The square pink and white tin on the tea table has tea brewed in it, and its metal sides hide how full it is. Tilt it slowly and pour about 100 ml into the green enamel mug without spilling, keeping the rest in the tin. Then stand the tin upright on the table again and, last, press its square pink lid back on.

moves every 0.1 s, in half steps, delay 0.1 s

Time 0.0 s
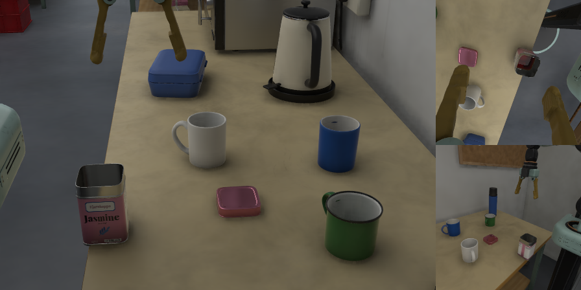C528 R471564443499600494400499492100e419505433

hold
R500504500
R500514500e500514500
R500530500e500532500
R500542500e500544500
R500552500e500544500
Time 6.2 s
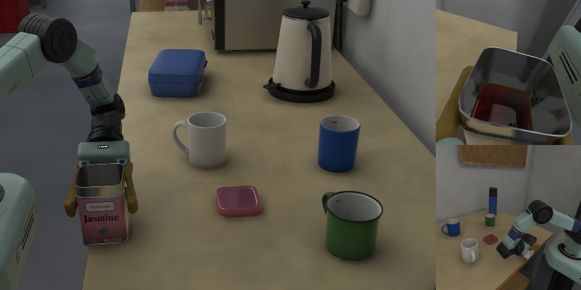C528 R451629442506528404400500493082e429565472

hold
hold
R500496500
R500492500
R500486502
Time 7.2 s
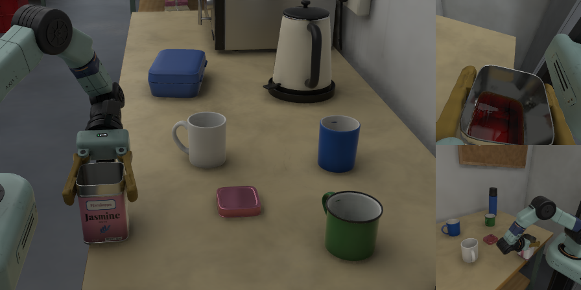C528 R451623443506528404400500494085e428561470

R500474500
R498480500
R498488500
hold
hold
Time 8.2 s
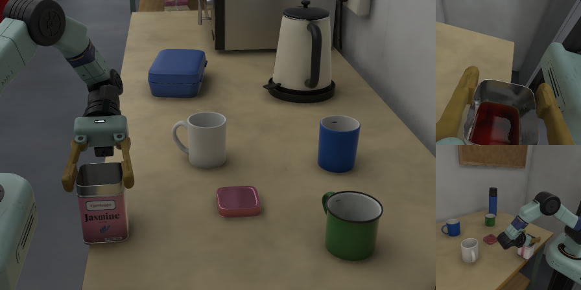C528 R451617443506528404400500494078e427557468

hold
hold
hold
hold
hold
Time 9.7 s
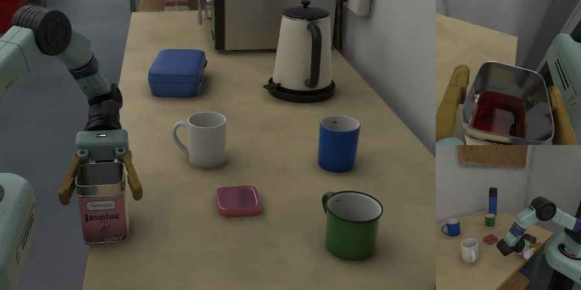C528 R451625444508528404400500491100e428562471

R500522500
R500510500
hold
hold
R500500500500500500466
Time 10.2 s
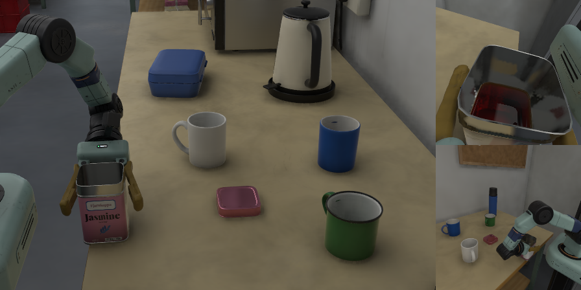C528 R451629444508529405400500491100e429565473

hold
hold
hold
hold
hold
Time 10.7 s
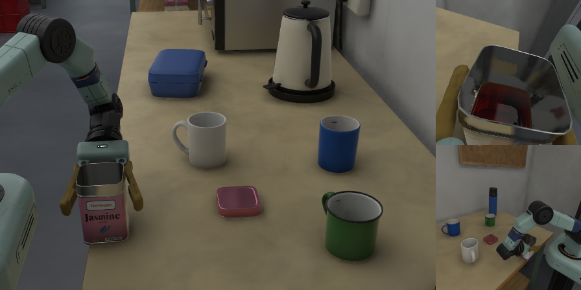C528 R451629444508529405400500491100e429565473

hold
hold
hold
hold
hold
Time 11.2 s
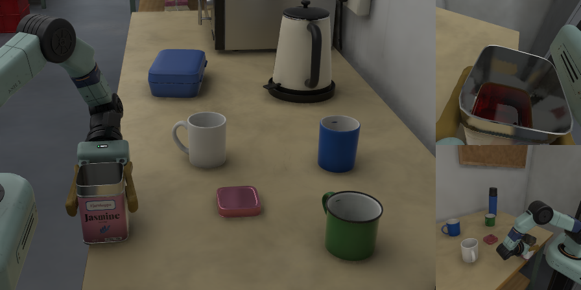C528 R451629444508529404400499491082e429565473

hold
R500496500
R500490500
R500484500
R500480502
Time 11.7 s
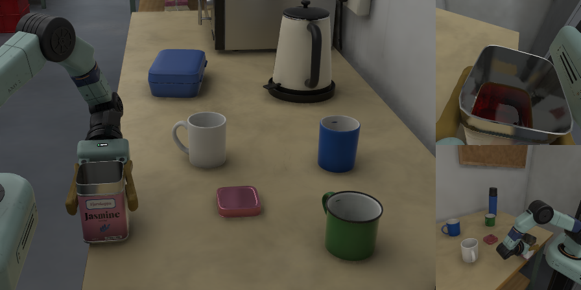C528 R451628444508529405400499491082e429565472

R500474502
R500470502
R500468500
R500468498
R500472498
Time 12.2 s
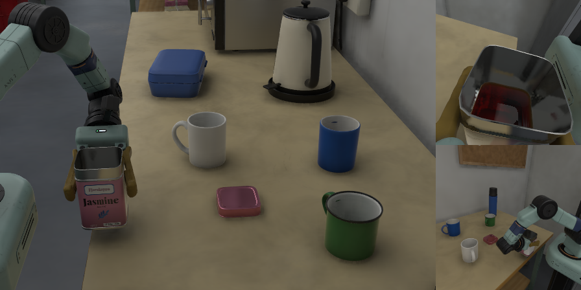C528 R452621444508529405400500491082e427560470

R500476500
R500484500
hold
hold
hold
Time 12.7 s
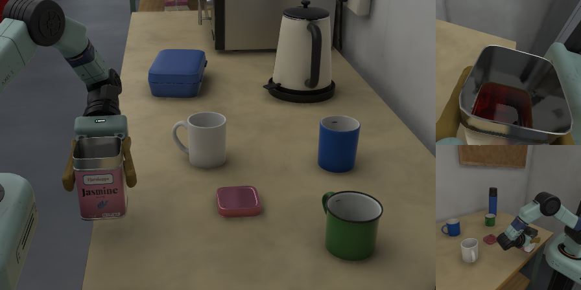C528 R452617444508528404400499491082e426557469

R513498504
R529498509500496500500
R551496512500490500500
R569494513502484500500
R586494518502474500500
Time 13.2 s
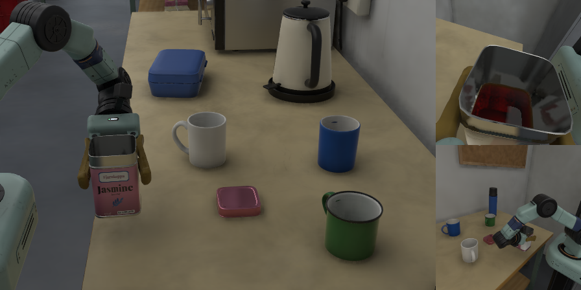C528 R459617446512528405401499488082e428559469

R596494520500464498500
R606490521500460498500
R610488522500458500500
R612488524500458500500
R611488526502458498500
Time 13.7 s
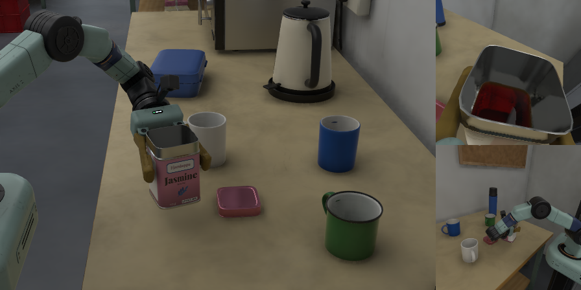C528 R485615451539528413409499459082e433563468

R609488528505458497500
R603488527509460495500
R587490524515464492500
R571490522526470492500
R562490520530474491500
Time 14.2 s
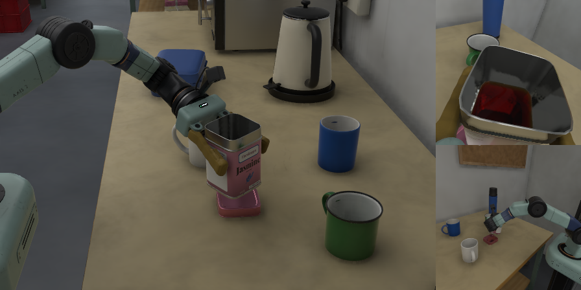C528 R511613457566532432427507432082e438565464

R560490520532476491500
R558492518532476493500
R560492518533474495500
R558490520533474495500
R558490520533476497500
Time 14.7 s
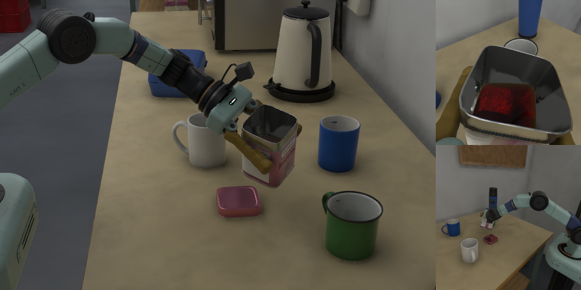C528 R526611462580544458443532424082e441560457

R557490522533476499500
R557492522535476500500
R558492518534478502500
R557492509532480501500
R553494497528482501500
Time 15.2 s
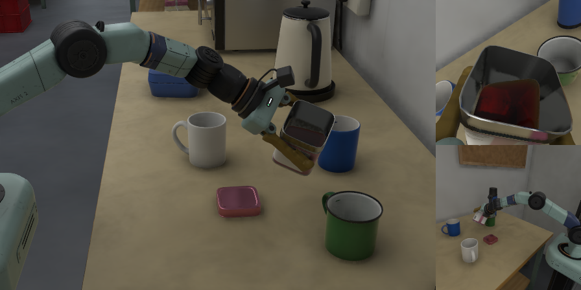C528 R541610466584552488457553427082e446563450

R545498483524486500500
R530500477516492499500
R516500476509496497500
R504498487
hold
